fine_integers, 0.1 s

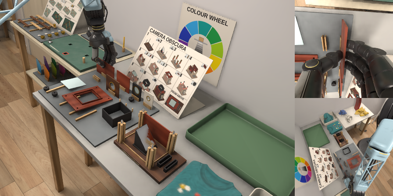R 815 196 91, 10 -14 -99, 99 -2 10, 0, tips 0 -13 176, 30 9 178, 0 10 178, -30 10 178. Camera 55 -749 768, 62 52 -59, 69 -72 10
81490,19580,9078,21291,20744,-411,0,0,-1321,17585,3034,920,17810,0,992,17760,-3034,969,17832

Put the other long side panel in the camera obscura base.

81497,19585,9364,21293,20743,-409,12,0,1487,16000,3034,-724,17105,0,-388,17173,-3034,-633,17128
